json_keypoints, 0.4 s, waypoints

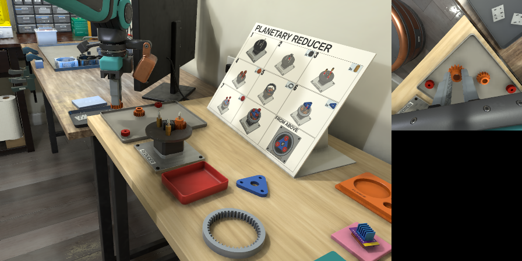R 415 469 73, 0 0 -100, 41 91 0, 19. Camera 255 -378 394, 39 81 -43, 91 -41 5
{"arm": {"points": [415.3, 469.2, 193.2, 407.6, 451.3, 73.2, 423.3, 486.6, 73.2]}}

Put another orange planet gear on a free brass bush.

{"arm": {"points": [419.6, 459.1, 222.0, 414.7, 450.0, 102.1, 424.3, 467.5, 102.0]}}
